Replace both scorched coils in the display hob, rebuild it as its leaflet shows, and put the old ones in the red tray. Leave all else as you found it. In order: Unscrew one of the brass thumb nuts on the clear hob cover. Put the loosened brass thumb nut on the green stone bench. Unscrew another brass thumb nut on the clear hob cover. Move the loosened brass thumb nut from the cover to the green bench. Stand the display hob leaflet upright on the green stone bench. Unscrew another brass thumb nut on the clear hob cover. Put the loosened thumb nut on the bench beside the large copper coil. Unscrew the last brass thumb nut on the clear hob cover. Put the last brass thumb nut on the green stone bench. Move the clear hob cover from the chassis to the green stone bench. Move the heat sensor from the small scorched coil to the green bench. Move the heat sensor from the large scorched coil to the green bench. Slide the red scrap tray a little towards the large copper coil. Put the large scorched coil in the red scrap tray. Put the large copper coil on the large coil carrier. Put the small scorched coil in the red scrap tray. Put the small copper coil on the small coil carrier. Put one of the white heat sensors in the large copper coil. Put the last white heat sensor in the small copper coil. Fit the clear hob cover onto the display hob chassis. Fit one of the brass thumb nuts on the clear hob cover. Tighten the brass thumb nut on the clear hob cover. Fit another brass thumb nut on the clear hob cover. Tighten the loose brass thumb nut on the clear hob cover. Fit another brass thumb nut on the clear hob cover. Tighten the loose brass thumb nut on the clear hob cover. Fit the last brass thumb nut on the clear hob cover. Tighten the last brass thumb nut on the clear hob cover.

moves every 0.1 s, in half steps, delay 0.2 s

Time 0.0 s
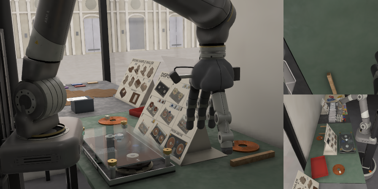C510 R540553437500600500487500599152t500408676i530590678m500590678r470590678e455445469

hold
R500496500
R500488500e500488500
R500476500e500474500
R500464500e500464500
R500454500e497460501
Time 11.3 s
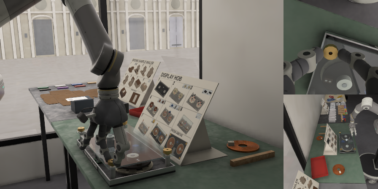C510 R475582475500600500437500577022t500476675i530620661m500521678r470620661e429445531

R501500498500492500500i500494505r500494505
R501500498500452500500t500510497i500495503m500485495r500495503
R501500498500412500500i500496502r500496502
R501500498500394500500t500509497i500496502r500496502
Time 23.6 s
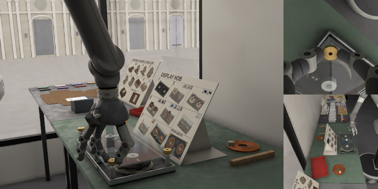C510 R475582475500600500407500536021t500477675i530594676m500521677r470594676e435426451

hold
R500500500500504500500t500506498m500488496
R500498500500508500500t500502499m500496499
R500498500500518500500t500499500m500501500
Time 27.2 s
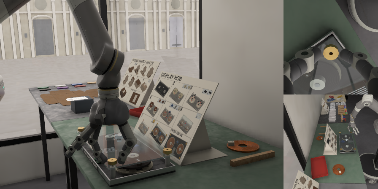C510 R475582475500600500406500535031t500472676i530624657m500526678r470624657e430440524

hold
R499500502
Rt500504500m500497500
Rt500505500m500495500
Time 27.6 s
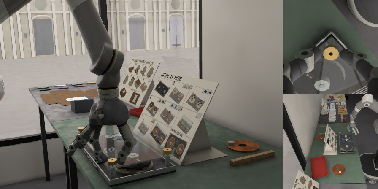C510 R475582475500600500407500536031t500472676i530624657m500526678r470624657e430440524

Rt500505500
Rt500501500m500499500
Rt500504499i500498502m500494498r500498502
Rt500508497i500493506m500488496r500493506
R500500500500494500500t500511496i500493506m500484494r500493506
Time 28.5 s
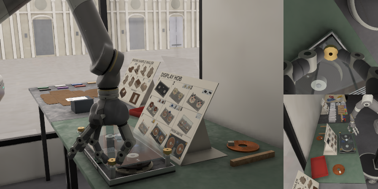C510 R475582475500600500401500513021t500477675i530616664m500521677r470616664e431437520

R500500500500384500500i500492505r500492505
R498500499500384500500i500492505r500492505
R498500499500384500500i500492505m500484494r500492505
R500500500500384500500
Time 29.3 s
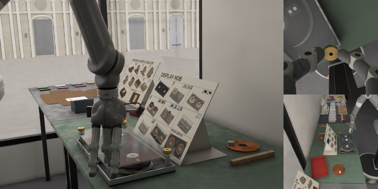C510 R475582475500600499509499400021t500477676i530599675m500521678r470599675e433426496

R500500500500386500500
R500500500500386500500
R500500500500386500500
R500500500500386500500
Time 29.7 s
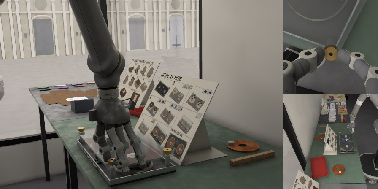C510 R475582475500600500583500445021t500477676i530599675m500521678r470599675e434423484

R500500500500386500500
R500502500500386500500
R500500500500384500500
R500500500499384502500
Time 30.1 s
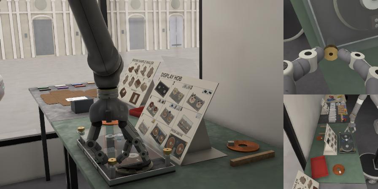C510 R475582475501600500591500541021t500477676i530599675m500521678r470599675e435423475

R500502500499386502500
R500502500500386500500
R500500500502386501500
R500500500502386501500
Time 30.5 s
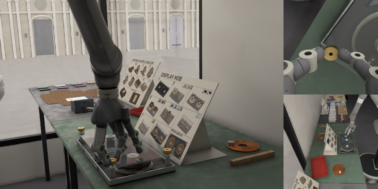C510 R475582475500600499535500594021t500477676i530599675m500521677r470599675e435423466

R500502500500386500500
R499502502500384500500
R500502500500384500500
R500502500500390500500
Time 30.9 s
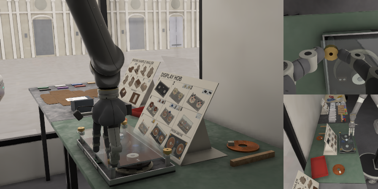C510 R475582475500600500449500586021t500477676i530599675m500521677r470599675e435425456

R500500500500428500500
R500502500500472500500
hold
hold
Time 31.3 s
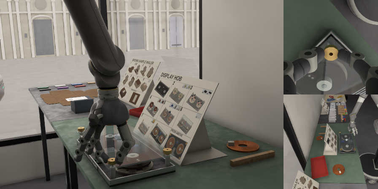C510 R475582475500600500407500536021t500477676i530599675m500521677r470599675e435426450

R500500500500504500500t500506498m500491497
R500500500500508500500t500501500m500498500
R500500500500518500500t500499500m500501500
R500500500500532500500t500497500m500502500
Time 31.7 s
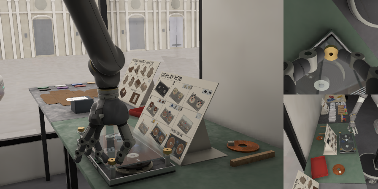C510 R475582475500600500407501536021t500477676i530599675m500522678r470599675e435426451

R500500500502558501500t500496500m500503500
R498500499500582500500
R500500500500598500500t500497500i500505497r500505497
R499500502500608500500i500513492r500513492
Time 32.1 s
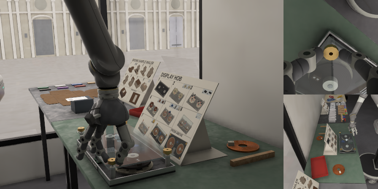C510 R475582475500600500425500566027t500474676i530599675m500525678r470599675e435425455

R500500500500614500500i500518488r500518488
R500500500500614500500i500515490r500515490
R500498500500614500500i500512491m500501500r500512491
R500498500500614500500i500508494r500508493
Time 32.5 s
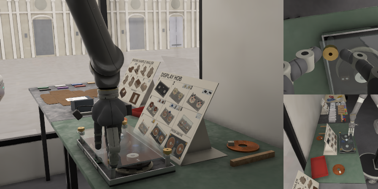C510 R475582475500600500511500599031t500472676i530616664m500526678r470616664e435423463

R500500500500614500500i500505496
R500500500500612500500r500503497
R500500500500612500500r500503497
R498500499500614500500i500501499
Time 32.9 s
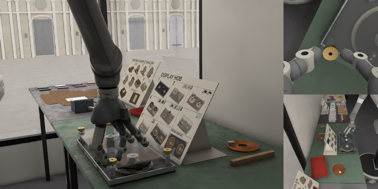C510 R475582475500600500578500563031t500472676i530623658m500527678r470621661e435423472

R498500499500614500500
R499500502500614500500r500503497
R499500502500612500500
R500500500500612500500r500503497
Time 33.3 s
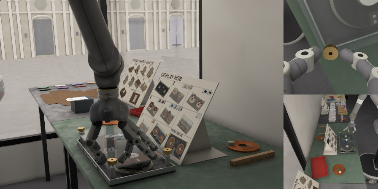C510 R475582475500600500598500479032t500472676i530624657m500527678r470620661e434423481

R500500500500614500500r500503497e497508552
R500500500500614500500r500506495
R500500500500612500500
R500500500498612499500r500505496
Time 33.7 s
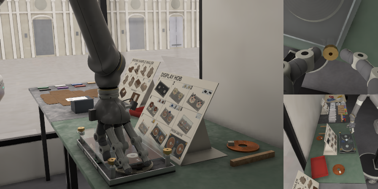C510 R475582475500600500534500406032t500472676i530624657m500527678r470619662e434425492

R500500500498612499500r500503497
R499502502500612500500
R500500500500614500500
R501500498500614500500
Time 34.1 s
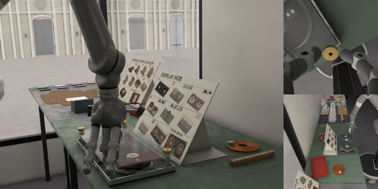C510 R475582475500600500460500409032t500472676i530624657m500527678r470624658e433428504

R500502500500614500500
R499502502498614499500
R500500500498610499500
R500500500500602500500
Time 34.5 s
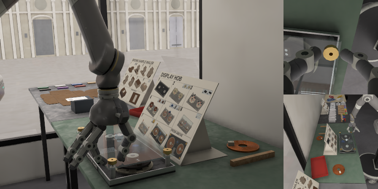C510 R475582475500600500403500475032t500472676i530624657m500527678r470625657e431435517

R501502498500566500500
R500502500500522500500
R498500499
hold
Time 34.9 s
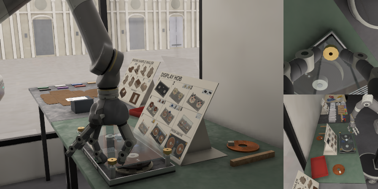C510 R475582475501600500407501536032t500472676i530624657m500527678r470625657e430440525

hold
hold
Rt500506500m500495500
hold
Rm500495500
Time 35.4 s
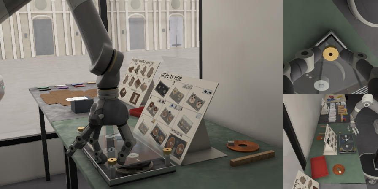C510 R475582475500600500406500535031t500472676i530624657m500527678r470625657e430440524

Rt500502499m500498499
Rt500505498i500497503m500492497r500496503
Rt500509496i500493506m500487495r500493506
R500500500500480500500t500510496i500493506m500485494r500492506
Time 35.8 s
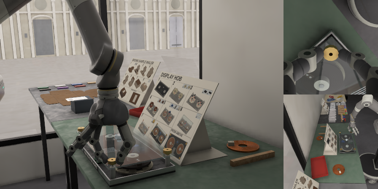C510 R475582475500600500406500535023t500476676i530624658m500522678r470624658e430440524

R500500500500434500500t500511497i500492506m500485495r500492506
R500498500500400500500t500510497i500492506r500492506
R500498500500388500500i500492506r500492505
R500498500500384500500i500492505r500492505
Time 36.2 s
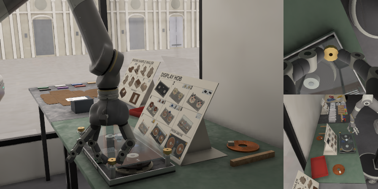C510 R475583475500600500400500492021t500477676i530614666m500521677r470614665e431436518

R500498500500384500500i500493505r500492505
R500498500500386500500i500494503r500492505
R500498500500386500500i500496502r500492505
R500498500500386500500i500499501r500491504
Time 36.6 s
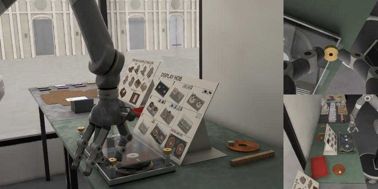C510 R475582475500600500445500417021t500477676i530606672m500521678r470604672e432429506

R500498500500384500500i500496502
R500498500500384500500i500497501r500496502
R500498500500386500500i500500499
R500498500500386500500i500498501
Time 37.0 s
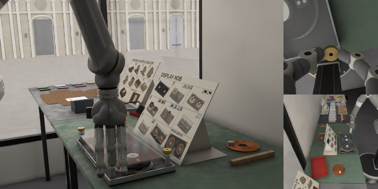C510 R475582475500600500531499405021t500477676i530600674m500521678r470595676e433425494

R500498500502386501500i500495502
R500498500501386503500
R501498498500386500500
R500498500500384500500i500498501
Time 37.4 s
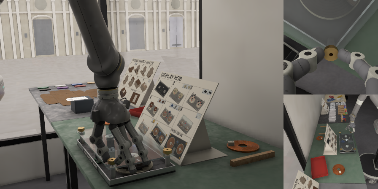C510 R475582475500600500593500464021t500477676i530597675m500521678r470595676e434423483

R500498500500386500500
R500500500500386500500
R500498500500386500500
R500498500500386500500
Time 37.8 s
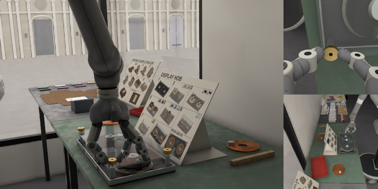C510 R475582475500600500586500551021t500477676i530595676m500521678r470595676e435423474

R500500500500386500500
R500498500499386502500
R500498500499386502500
R500500500500386500500
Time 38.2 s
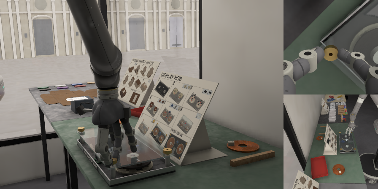C510 R475582475500600500514500599021t500477676i530595676m500521678r470595676e435423465

R500498500500386500500
R500498500500384500500
R500500500500384500500
R500502500500404500500
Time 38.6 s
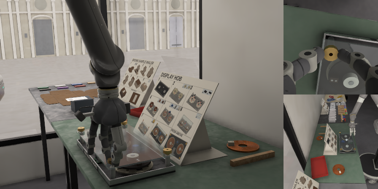C510 R475582475500600500431501572021t500477676i530595676m500521678r470595676e435425455

R500500500500450500500
hold
hold
hold
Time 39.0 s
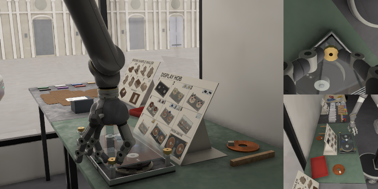C510 R475582475500600500406500535021t500477676i530595676m500521678r470595676e435426451

R500492500
R500482500
R497472501
R497466505500504500500
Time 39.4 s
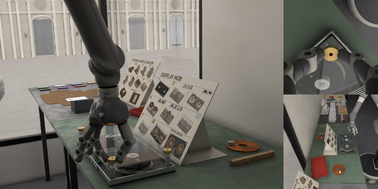C510 R475580475500600500407501536021t500477676i530595676m500521678r470595676e434425450

R490460524502516501500
R481460548502530501500
R469476576499546502500
R462494600499560502500
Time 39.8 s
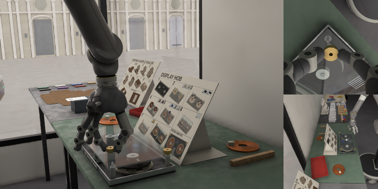C510 R473572481500600500412500547021t500477676i530595676m500521678r470595676e428419453

R460504609500566500500
R459504607500566500500
R457504606500568500500
R457504606502568501500
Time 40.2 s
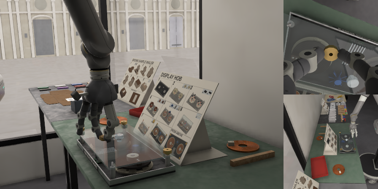C510 R464572504500600500444500583021t500477676i530595676m500521678r470595676e427416472

R459504607502566501500
R459504607501566503500
R456506608499568502500
R457506610500568500500
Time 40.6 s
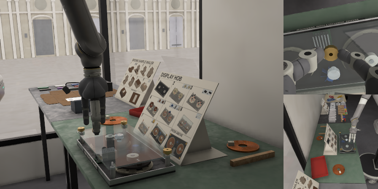C510 R455573528499600500493500600021t500477676i530595676m500521678r470595676e424417491

R456504612503568499500
R454504611503570499500
R454504611500570500500
R456504612500568500500
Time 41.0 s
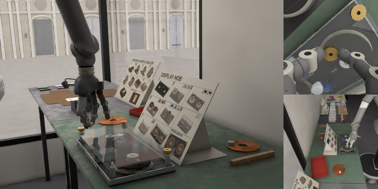C510 R445574552500600500546500589021t500477676i530595676m500521678r470595676e417420510

R457512610500568500500
R459524607502566501500
R467548586503554499500
R477574556501536498500
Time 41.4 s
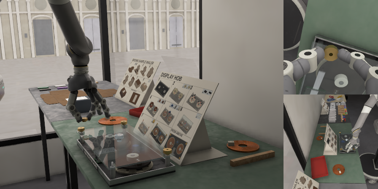C510 R435579580499600500587501549021t500477676i530595676m500521678r470595676e409427528

R488578530501518498500
R497564510503506499500
R501546498
R502530496
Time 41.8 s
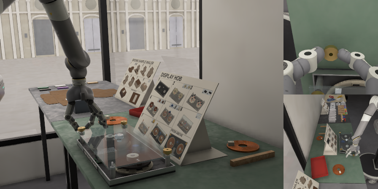C510 R432594586500600499593501537021t500477676i530595676m500521678r470595676e408439541

R501516498
hold
R501500498
hold
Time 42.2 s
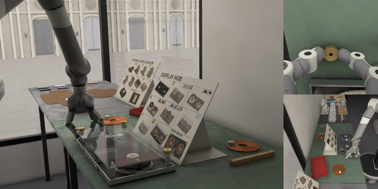C510 R432597585500600500593500538021t500477676i530595676m500521678r470595676e409442542

R500500500t500509497m500486495
Rt500504499m500494498
Rt500499500m500501500
Rt500498500m500502500
Rt500497500m500502500
